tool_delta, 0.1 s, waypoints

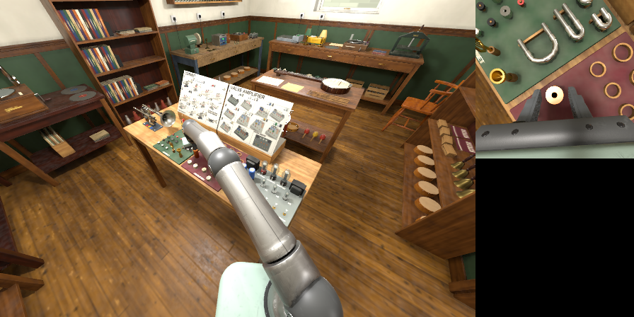R -255 642 704, -15 93 34, 92 0 40, 44. Head 5 46. Camera 718, 0 72 70, 100 0 0

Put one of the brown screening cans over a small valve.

R496500513500500500500 E499500
